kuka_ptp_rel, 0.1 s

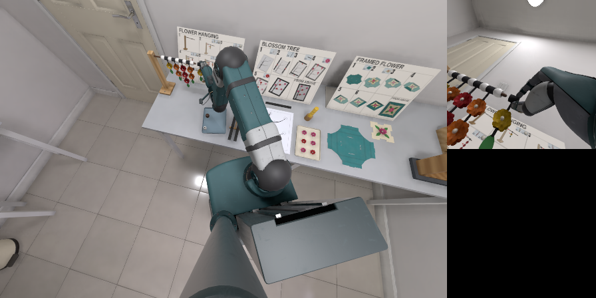R joints -9 64 102 -105 2, 713 118 252, 97 18 -15, 16 -1 99, 4, tips 16 33 124, 16 59 125, 7 45 63. Torso joints 670. Base. Camera -5 161 836, 35 -8 -93, -22 -97 0

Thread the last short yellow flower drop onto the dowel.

PTP_REL {A1 -0.21, A2 0.38, A3 -0.72, A4 0.03, A5 -0.03}
GRIP(0.0)
